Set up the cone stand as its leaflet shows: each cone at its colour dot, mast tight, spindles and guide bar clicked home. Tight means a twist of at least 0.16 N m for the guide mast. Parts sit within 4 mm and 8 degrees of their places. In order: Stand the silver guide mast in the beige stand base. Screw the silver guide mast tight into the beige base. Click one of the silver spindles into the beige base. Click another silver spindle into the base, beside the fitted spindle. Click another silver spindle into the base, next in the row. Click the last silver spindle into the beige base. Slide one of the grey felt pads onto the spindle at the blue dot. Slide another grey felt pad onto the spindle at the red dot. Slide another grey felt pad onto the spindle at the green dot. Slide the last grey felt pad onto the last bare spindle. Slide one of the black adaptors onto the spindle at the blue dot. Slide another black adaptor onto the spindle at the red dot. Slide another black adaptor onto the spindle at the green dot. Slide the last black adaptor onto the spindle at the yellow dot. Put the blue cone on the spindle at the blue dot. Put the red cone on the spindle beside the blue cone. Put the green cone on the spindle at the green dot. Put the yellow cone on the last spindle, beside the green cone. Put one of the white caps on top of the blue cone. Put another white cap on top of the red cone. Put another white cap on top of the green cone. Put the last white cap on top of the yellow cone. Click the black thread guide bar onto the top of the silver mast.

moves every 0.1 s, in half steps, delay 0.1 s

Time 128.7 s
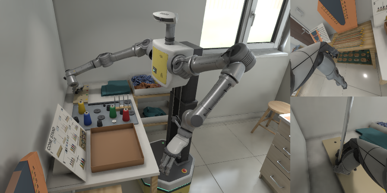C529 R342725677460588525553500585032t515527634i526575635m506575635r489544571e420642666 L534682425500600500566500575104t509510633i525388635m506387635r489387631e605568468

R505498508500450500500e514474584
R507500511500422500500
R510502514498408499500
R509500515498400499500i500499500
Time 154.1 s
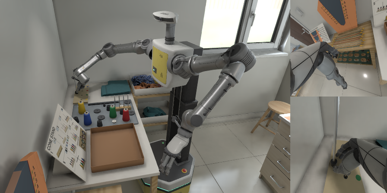C529 R347721676453588501503500600036t514525634i525576635m507576635r489543571e425628692 L535682425500600500566500575104t509510633i525388635m506387635r489387631e605568467

hold
hold
hold
R503498502
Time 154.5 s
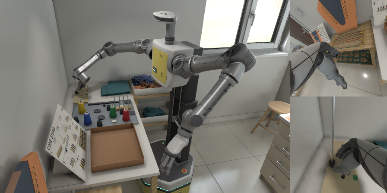C529 R348720676453588501502500600036t514524634i525576635m507576635r489543571e426627693 L534682425500600500566500575104t509510633i525388635m506387635r489387631e605568467

Rt500497500i500506501m500496498
Rt497486502i497517503m499482485
Rt496474501i496525502m499474467
Rt496472499i495528498m500477453
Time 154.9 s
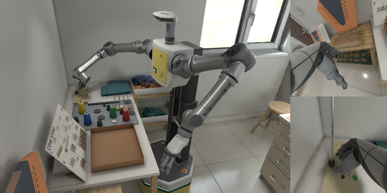C529 R348720676453588501503500600040t514520635i525583637m507570631r489543571e426627693 L535682425500600500566500575104t509510633i525388635m506387635r489387631e605568467

Rt497479497i494519496m501488465
Ri495510497
Rm500499493
Rm500501495
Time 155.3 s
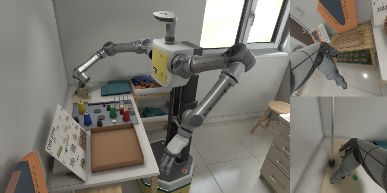C529 R348720676453588501503500600071t509492633i518611635m506546585r489543571e426627693 L535682425500600500566500575104t509510633i525388635m506387635r489387631e605568467

R503496499t500504501i499498501
R515480491501498498500t501507501i499495501
R534462479502494497500t502510501i500492501
R555460464504490493500t502511500i500491500
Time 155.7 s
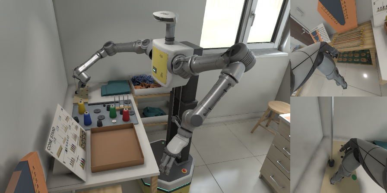C529 R349718675453588501502500600068t509494634i516609635m506547580r489543571e426625694 L534682425500600500566500575104t509510633i525388635m506387635r489387631e605568467

R573468451505488489500t501509500i500490500
R580474446506488487500t502509500i500490500
R582474445506488487500t502509500i500490500
R582474445506486487500t502510500i500489500
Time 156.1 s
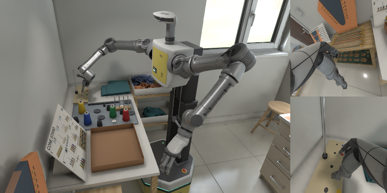C529 R364710665459591500493496600050t511506634i516596636m506547580r489543571e427619698 L535682425500600500566500575104t509510633i525388635m506387635r489387631e605568467

R580474446506486487500t502509500i500490500
R582474445506488487500t502509500i500489500
R582474445506488487500t501508500i500489500
R580474444506486487500t501508500i500489500
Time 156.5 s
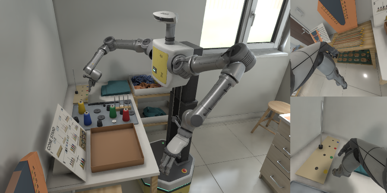C529 R382705653467594501483493598032t513517634i516583636m506547580r489543571e426617696 L535682425500600500566500575104t509510633i525388635m506387635r489387631e605568467

R582476445504486486500t501507500i500494500
R582474445504486486500t501508500i500494500e479490458
R582474445506486487500t500507498i501489497m500500499r500500499e470474439
R583474443506486487500t500499500i500497500m500500501r500500501e466464427
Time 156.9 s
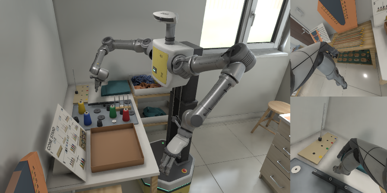C529 R400699641475597501472492596018t515527634i516573636m507547580r489543571e423615690 L535682425500600500566500575104t509510633i525388635m506387635r489387631e605568467

R583474443506488487500t500500501e465458412
R582474445506488487500t500504500i500498500m500500501r500500501e469458403
R582472445507486485500t502519495i503483494m500500497r500500497e474452394
R582474445507486485500t500502500i499501500m500500499r500500499e479448386
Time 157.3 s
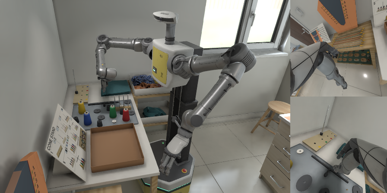C529 R418694628483598503461490592013t515529634i517569636m507547581r489543572e415607672 L535682425500600500566500575104t509510633i525388635m506387635r489387631e605568467

R580474446506486487500e489448378
R576476450506488487500m500500502e498446383
R568480455506490487500m500500501r500500501e505456394
R548498469504492490500i500502500e505486428
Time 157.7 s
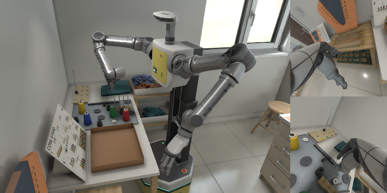C529 R435688616491599506451490587010t515532634i516569635m507547580r489543571e413596647 L535682425500600500566500575104t509510633i525388635m506387635r489387631e605568468

R528516485501496494500
R512516496
hold
hold
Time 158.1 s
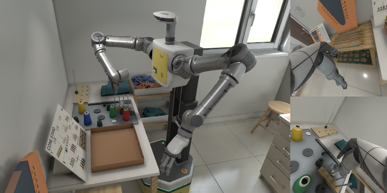C529 R442689612495600508448491585012t515531634i516570635m507547580r489543571e414596636 L535682425500600500566500575104t509510633i525388635m506387635r489387631e605568468

hold
hold
hold
hold
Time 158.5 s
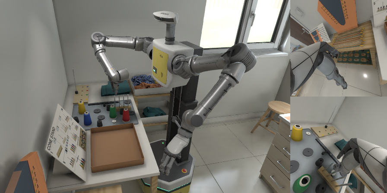C529 R443690611495600508447491585012t515531634i516570635m507547580r489543571e414596636 L535682425500600500566500575104t509510633i525388635m506387635r489387631e605568468

hold
hold
hold
R502500504
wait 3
R498526503
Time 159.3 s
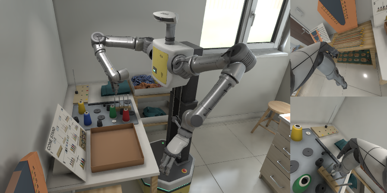C529 R443690612495600508448491585012t515531634i516570635m507547580r489543571e413596636 L535682425500600500566500575104t509510633i525388635m506387635r489387631e605568468

R495554504
R495556504
R500544504
R502524504
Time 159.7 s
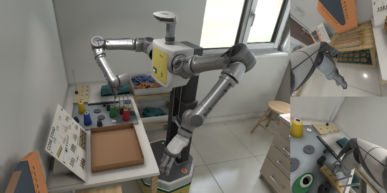C529 R442700612495600508448491585012t515531634i516570635m507547580r489543571e413603635 L535682425500600500566500575104t509510633i525388635m506387635r489387631e605568468

hold
hold
R501500503
hold
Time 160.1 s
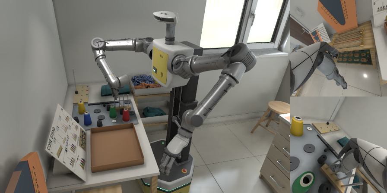C529 R442702612495600508447491585012t515531634i516570635m507547580r489543571e413605635 L535682425500600500566500575104t509510633i525388635m506387635r489387631e605568468

hold
Rt501504500i500497500
Rt501506500i500495500
R502498501
Rt501505500i501495500
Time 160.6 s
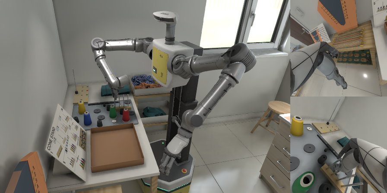C529 R442702612495600508448491585008t516534634i517568635m507547580r489543571e413605635 L535682425500600500566500575104t509510633i525388635m506387635r489387631e605568468

Rt501505500i501495500
Ri501495500
Rt501505500i500495500
Rt501505500i500495500
